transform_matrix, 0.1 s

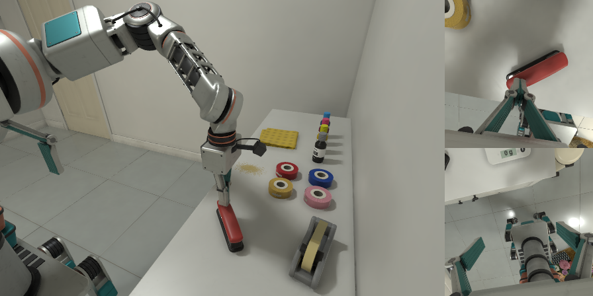R 417 38 262, 0 0 -100, 0 -100 0, 144. L 622 361 66, 0 0 -100, 0 -100 0, 0. Camera 827 -61 494, -38 78 -50, 91 42 -3
right matrix: 1.000 -0.001 0.000 0.417 -0.001 -1.000 0.000 0.038 0.000 0.000 -1.000 0.262; gripper: 0.144
left matrix: 1.000 -0.001 0.000 0.622 -0.001 -1.000 0.004 0.361 0.000 -0.004 -1.000 0.066; gripper: 0.000

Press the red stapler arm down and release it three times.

right matrix: 1.000 -0.001 -0.001 0.417 -0.001 -1.000 0.000 0.038 -0.001 0.000 -1.000 0.261
left matrix: 1.000 0.001 0.002 0.623 0.001 -1.000 0.004 0.361 0.002 -0.004 -1.000 0.052
